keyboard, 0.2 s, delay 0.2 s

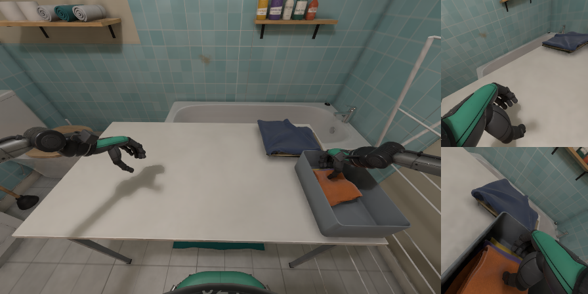R 433 505 379, 0 100 -3, -1 3 100, 45, tips 16 14 124, 21 75 125, 4 74 125, -13 75 122, -28 77 109. L -290 405 337, 33 94 -8, -21 -1 -98, 47, tips 15 -15 124, 21 -78 125, 4 -78 126, -12 -78 122, -27 -80 109. Base. Head 0 41. Camera 574, 0 70 71, 100 0 0

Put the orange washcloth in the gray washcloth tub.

R> r2 w1 x5 thumb -2 4 0 L> x1
